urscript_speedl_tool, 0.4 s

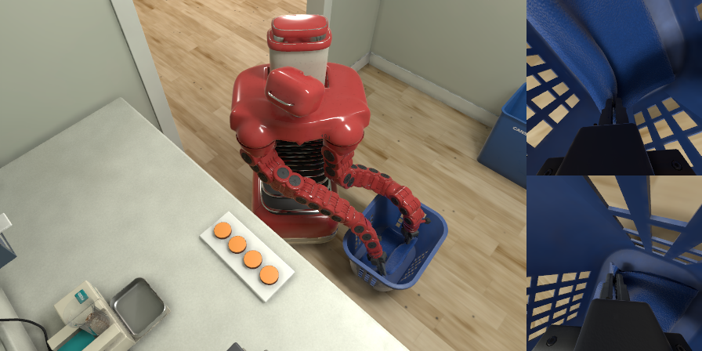R 495 1764 663, 36 87 -34, -80 47 37, 5. L 646 1764 825, 12 99 -6, -32 10 94, 4. Camera 1846, -4 81 58, 100 5 0

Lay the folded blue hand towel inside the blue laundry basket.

speedl(in_tool([0.002, -0.005, 0.002, 0.00, 0.00, 0.00]), a=5) # right
rq_move(255) # right
speedl(in_tool([-0.001, -0.003, -0.001, 0.00, 0.00, 0.00]), a=5) # left
rq_move(255) # left
